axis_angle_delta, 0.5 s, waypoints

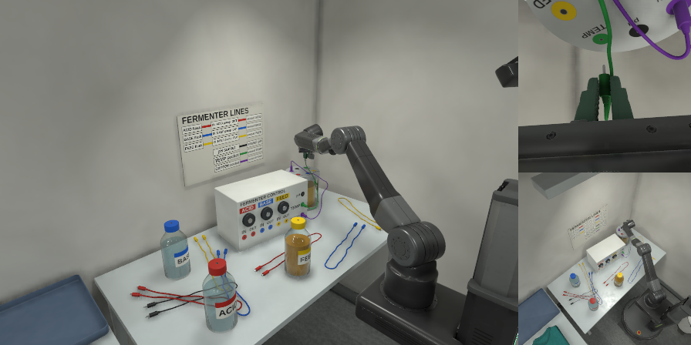R 827 -423 1040, 54 -45 -71, 64 77 0, 12. Base. Camera -230 879 1537, 70 -63 -33, -67 -74 -3

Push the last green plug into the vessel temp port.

position: 0.9 -1.0 -2.6; rotation: 0.09 1.00 0.00 0.2; gripper: 0.0
base: 0.0 0.0 0.0
